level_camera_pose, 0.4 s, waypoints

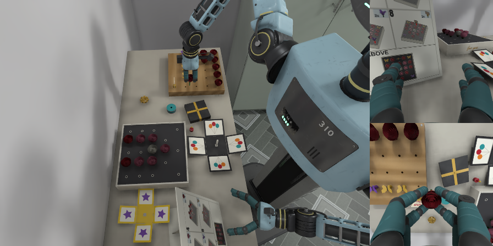R 18 733 688, 0 100 1, 4 1 -100, 11, tips 19 -14 130, 19 14 130, -19 11 130, -19 -12 130. L 162 826 154, -95 26 19, 20 0 98, 112, tips 19 66 131, 19 -66 131, -19 -66 131, -19 66 131. Base. Camera 1642, 0 85 53, 100 1 0
R505683422500600501504501400011t500500500i500500500m500500500r500500500 L541707288405526519520500598112t500500500i500500500m500500500r500500500 B500500500

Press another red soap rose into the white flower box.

R487683386500600500504500400000t500505498i500490496m500492497r500509496
